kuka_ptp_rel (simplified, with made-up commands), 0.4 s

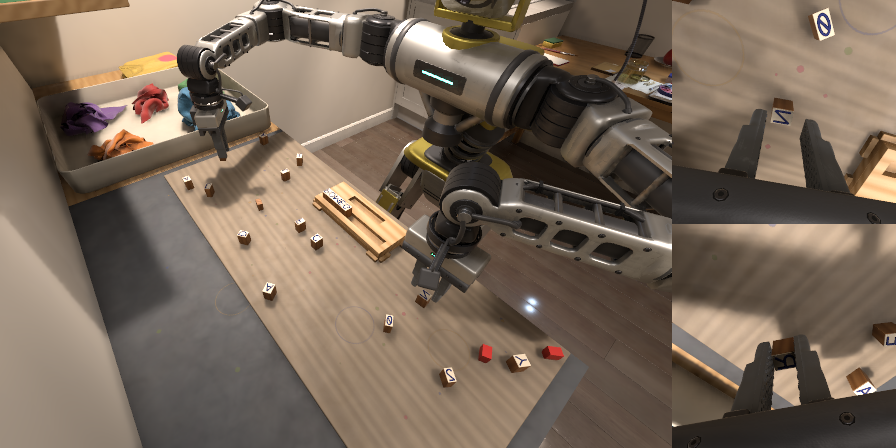R joints 94 66 -96 98 -89 87 -114, 445 -351 68, 0 -1 -100, 56 83 0, 19. L joints 83 65 -85 128 88 -91 -111, 340 234 65, 0 -1 -100, 10 -99 1, 31. Torso joints 331. Base. Camera 640 348 513, -43 -53 -73, -78 62 2

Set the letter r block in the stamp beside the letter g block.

R: PTP_REL {A1 1.95, A2 -2.80, A3 2.39, A4 9.53, A5 1.69, A6 3.26, A7 21.20}
R: GRIP(0.0)
